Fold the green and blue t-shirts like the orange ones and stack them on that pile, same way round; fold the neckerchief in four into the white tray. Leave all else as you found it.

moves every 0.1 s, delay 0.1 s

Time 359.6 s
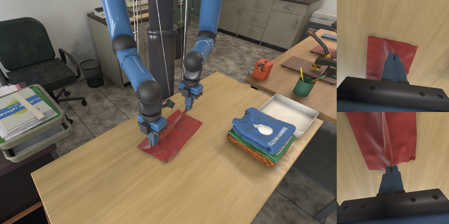C541 R485645368501600498580498440002e454581445 L523646420499600497580499440002e549592498

R504505498 L503505498
R501500499500500500500
hold
L500500500
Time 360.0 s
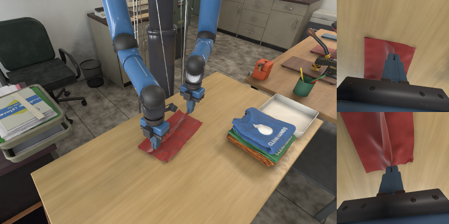C541 R487647367500600498580499440002e456579441 L525648419499600498580499440002e548592496

R501501500 L501501499
R504504498 L505504497501500500500
R508507495501500501500 L508507495
R510510493502500501500 L511510492502500501500
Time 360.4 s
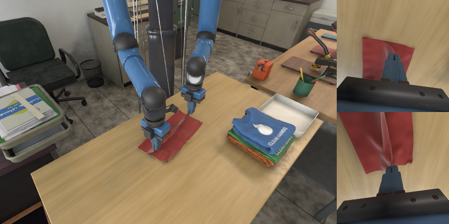C541 R488649367500600499580499440002e456579441 L526649418499600498580500440002e548592496

R511512492502500501500 L513512491
R511512492501500501500 L512512492502500501500
R510512493501500502500 L510512493
R507511495501500502500 L507511495501500501500
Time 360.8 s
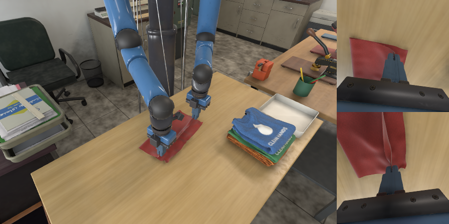C541 R493654363498600502580503440002e461572433 L531655414498600501580503440002e546592492

R505509496501500501500 L505510497
R503507498501500501500 L504507498501500501500
R502505499 L502505499
L500503499500500501500
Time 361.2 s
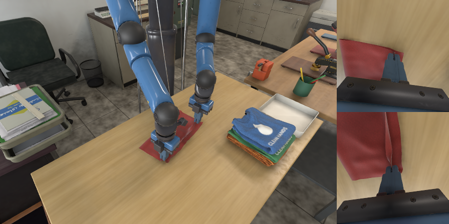C541 R495658362496600503580505440002e466563424 L533659413496600503580505440002e545592490

hold
hold
hold
R500500500499500499515 L501499500499500499514
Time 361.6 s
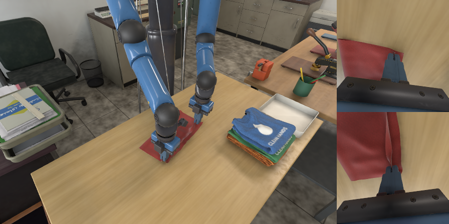C541 R495659362496600503580505440002e467561423 L533659412496600503580505440002e545592490

R502499499498500498516 L502499498498500497516
R505499496496500496500 L505499496496500497500
R508498494495500496522 L508498494495500498514
R510495493495500496500 L511495493494500499500
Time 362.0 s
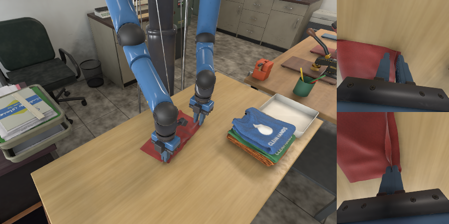C541 R496659360500600499580499440009e465565426 L535659411499600498580500440023e546592491

R511490493495500497511 L511490493494500500505
R508480495496500498500 L508481495495500501500
R503473498497499498500 L504473496496501501500
R497479502498493499500 L499478497499505499500
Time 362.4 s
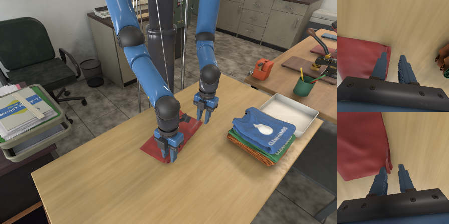C541 R500652358504600492580492440027e464569430 L539653408498600490580495440028e546592493

R491489506499487501500 L495487496501510497500
R486494509500484501500 L490492493502513497500
R481495512500483501503 L487494489502513497505
R478496515500484501500 L485496487502513497500
